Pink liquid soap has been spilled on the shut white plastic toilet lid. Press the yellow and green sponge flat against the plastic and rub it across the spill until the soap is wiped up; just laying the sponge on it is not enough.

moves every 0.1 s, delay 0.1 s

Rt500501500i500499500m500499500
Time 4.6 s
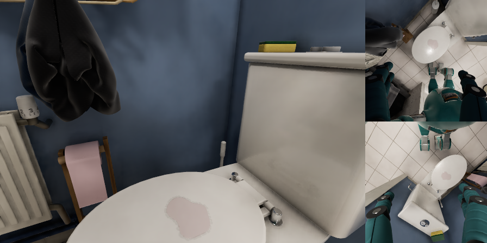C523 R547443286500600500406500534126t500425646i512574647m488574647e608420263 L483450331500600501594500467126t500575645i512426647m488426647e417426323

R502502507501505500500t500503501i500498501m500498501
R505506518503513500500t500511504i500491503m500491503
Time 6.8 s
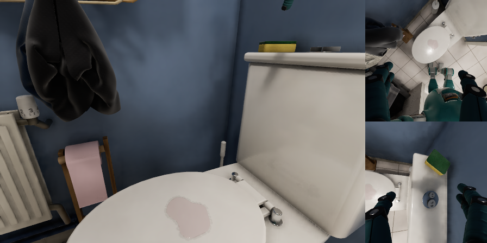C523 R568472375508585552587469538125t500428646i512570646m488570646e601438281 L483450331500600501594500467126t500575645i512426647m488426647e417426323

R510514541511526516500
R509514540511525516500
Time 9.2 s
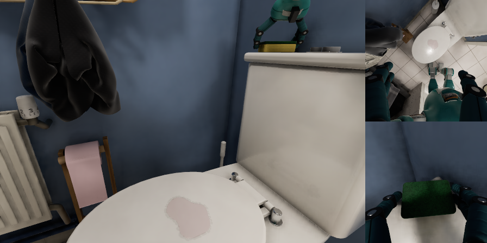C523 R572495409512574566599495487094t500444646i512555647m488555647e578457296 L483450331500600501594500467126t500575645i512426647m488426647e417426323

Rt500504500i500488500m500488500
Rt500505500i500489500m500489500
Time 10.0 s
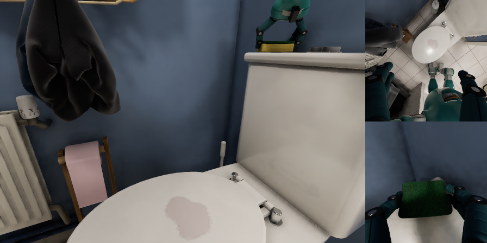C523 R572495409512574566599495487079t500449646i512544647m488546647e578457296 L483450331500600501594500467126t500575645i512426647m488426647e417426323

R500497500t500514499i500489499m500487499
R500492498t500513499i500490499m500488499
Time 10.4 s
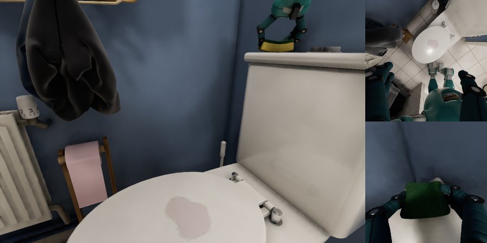C523 R572492408512574566599495487063t500457645i512535646m488539646e578456296 L483450331500600500594500467126t500575645i512426647m488426647e417426323

R500482496t500506500
R499485497m500493500
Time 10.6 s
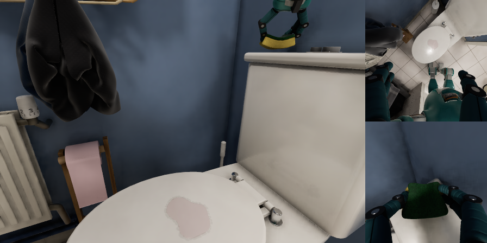C523 R572487407512574566599495487058t500459645i512531646m488537647e580453295 L483450331500600501594500467126t500575645i512426647m488426647e417426323

R499491498t500503500i500498500m500494500
Rt500503500i500499500m500495500
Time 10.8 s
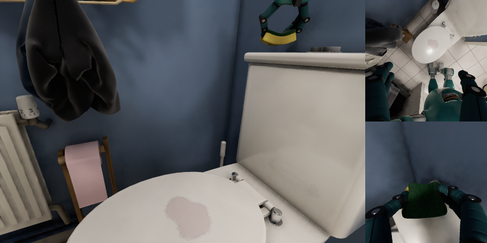C523 R572485407512574566599495487058t500458645i512531646m488536647e580452295 L483450331500600501594500467126t500575645i512426647m488426647e417426323

Rt500502500m500496499
hold
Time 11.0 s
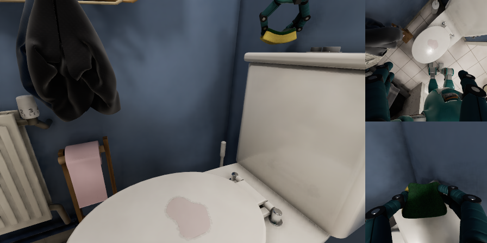C523 R572485406512574566599495487060t500457646i512531647m488537647e580452295 L483450331500600501594500467126t500575645i512426647m488426647e417426323

Ri500499500m500496499
R495500494499498500500t500503500
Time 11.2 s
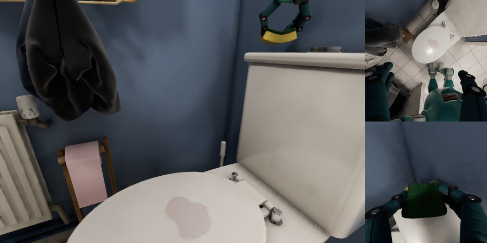C523 R572485406512574566599495487061t500456646i512532647m488537647e580452295 L483450331500600501594500467126t500575645i512426647m488426647e417426323

R485500485499495500500i500499500e521493491
R475500475498491500500e528492488
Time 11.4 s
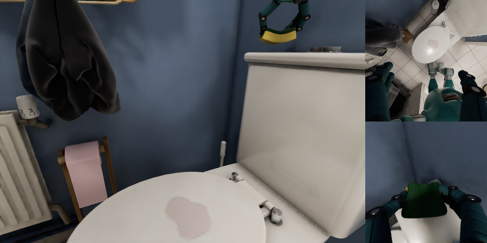C523 R570485405511574566599495490062t500456646i512532647m488538647e581452295 L483450331500600500594500467126t500575645i512426647m488426647e417426322

R467501467497488500500e528492487
R463504464497487501500i500499500e526493486
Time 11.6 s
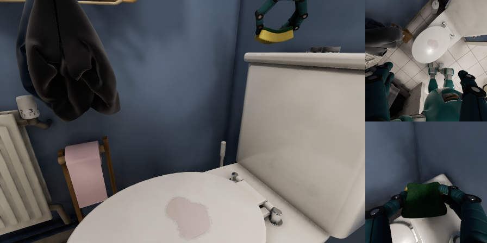C523 R562485396505576565600494500062t500456646i512532647m488538647e590449290 L483450331500600501594500467126t500575645i512426647m488426647e417426322

R462507463498486501500
R462512463498486501500m500496500
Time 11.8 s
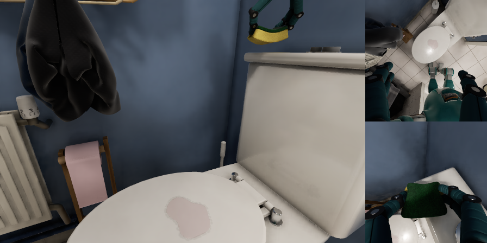C523 R554487388498576565599495510062t500456646i512532647m488538647e596448288 L483450331500600500594500467126t500575645i512426647m488426647e417426323

R463517464498487501500
R464523466499488501500t500503500
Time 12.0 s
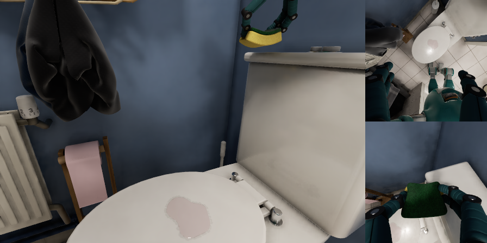C523 R547489382493577564598495517063t500456646i512533647m488538647e598448287 L483450331500600500594500467126t500575645i512426647m488426647e417426323

R466528468500489501500e508509497
R468532470500490501500e506510498
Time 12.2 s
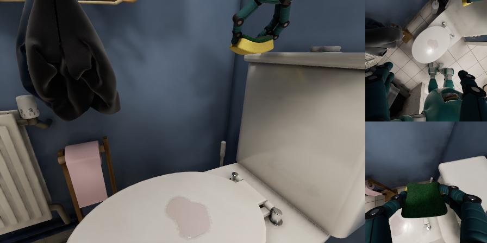C523 R540494375487577563597495526063t500455646i512533647m488538647e600450285 L483450331500600500594500467126t500575645i512426647m488426647e417426323

R471536472500491500500e504515500
R474541474500492500500e502521502
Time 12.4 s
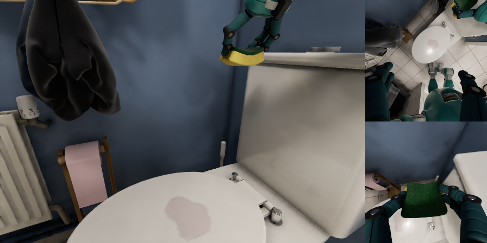C523 R533501368483577562595496532064t500455646i512533647m488538647e602452285 L483450331500600500594500467126t500575645i512426647m488426647e417426323

R475542477500493501500e498522504
R477545478500494501500e497524504
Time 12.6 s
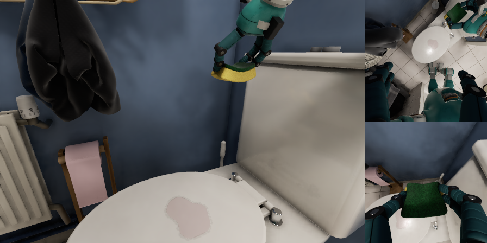C523 R527510363479576561593495537064t500455646i512533647m488538647e602456285 L483450331500600500594500467126t500575645i512426647m488426647e417426323

R478546479500495501500e496527504
R479546479500495500500e494530504
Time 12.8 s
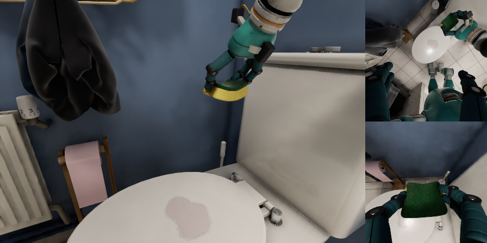C523 R521523357476576560591496542064t500455646i512533647m488538647e601465287 L483450331500600501594500467126t500575645i512426647m488426647e417426323

R479546479501495500500e493533503
R479546479501495500500e492533502
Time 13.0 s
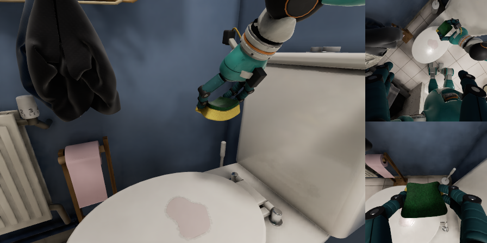C523 R518530353474576559589496545064t500455646i512533647m488538647e600468287 L483450331500600501594500467126t500575645i512426647m488426647e417426323

R478546479501495501500
R479546480501495501500e491546496
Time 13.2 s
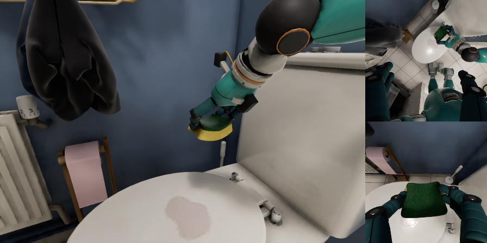C523 R513540349471576559588496548064t500455646i512533647m488538647e598475288 L483450331500600501594500467126t500575645i512426647m488426647e417426323

R480548480501496500500e490550492
R481548481501497500500e488553487
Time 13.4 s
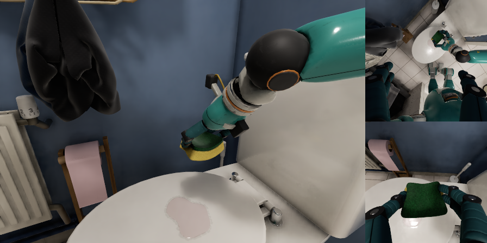C523 R509550344469575558586496551064t500455646i512533647m488538647e596485287 L483450331500600501594500467126t500575645i512426647m488426647e417426323

R482548482501497500500
R484550483e485548482
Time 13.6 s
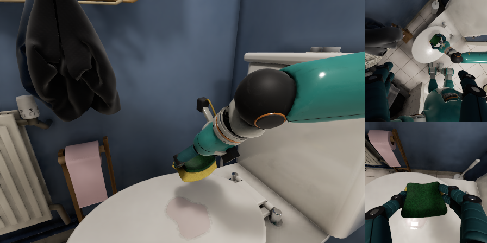C523 R504561340468575558585496553064t500455646i512533647m488538647e593496285 L483450331500600501594500467126t500575645i512426647m488426647e417426322

R486550485e484547479
R489545488e485537482
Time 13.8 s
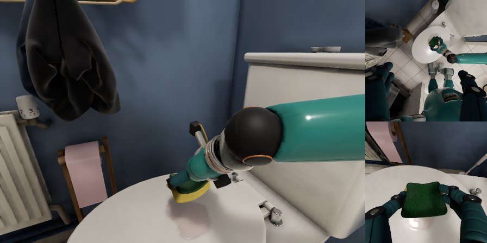C523 R501572337467575558584496554064t500455646i512533647m488538647e590507281 L483450331500600501594500467126t500575645i512426647m488426647e417426323

R494536493e488524488
R497525497
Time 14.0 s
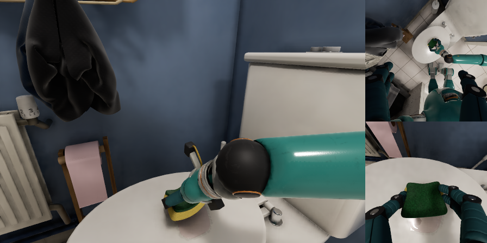C523 R499581334467575558584496554064t500455646i512533647m488538647e587515277 L483450331500600501594500467126t500575645i512426647m488426647e417426323

R499515499
R500508499
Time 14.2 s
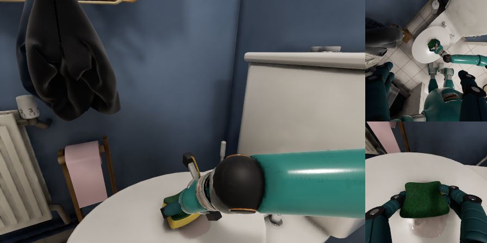C523 R498585334467574558584495553065t500454646i512534647m488539647e585518275 L483450331500600501594500467126t500575645i512426647m488426647e417426323

R501505499
hold
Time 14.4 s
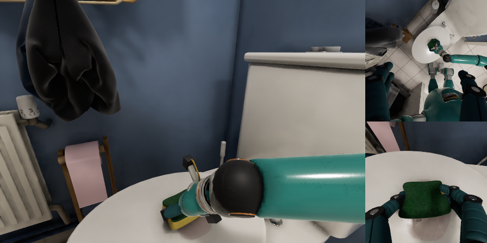C523 R498586334467574558584495553066t500454646i512534647m488539647e584519274 L483450331500600501594500467126t500575645i512426647m488426647e417426323

hold
hold
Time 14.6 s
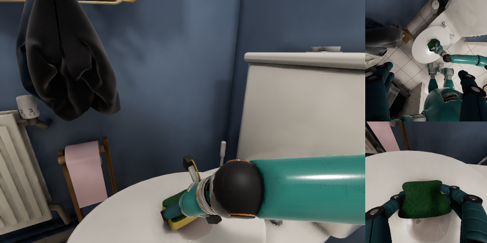C523 R498586334467574558584495553066t500454646i512535647m488539647e584520274 L483450331500600501594500467126t500575645i512426647m488426647e417426323

hold
hold
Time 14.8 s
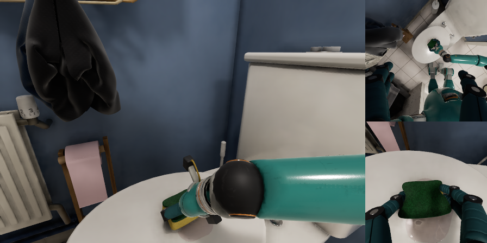C523 R498586334467574558584495553066t500454646i512535647m488539647e584520274 L483450331500600501594500467126t500575645i512426647m488426647e417426323

hold
R502502502
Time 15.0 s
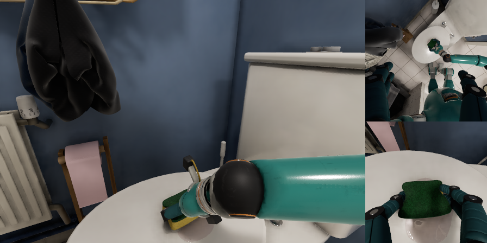C523 R498587334467574558584495553066t500454646i512535647m488539647e584520274 L483450331500600501594500467126t500575645i512426647m488426647e417426323

R508502509500499500500
R516502512
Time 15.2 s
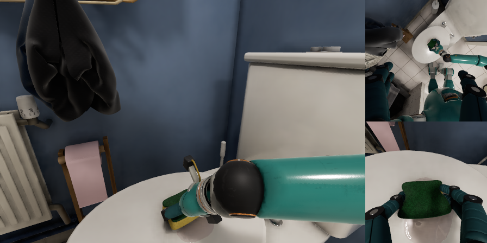C523 R499587335467574558584496554066t500453646i512535647m488539647e584519274 L483450331500600501594500467126t500575645i512426647m488426647e417426323

R523502507
R525501498
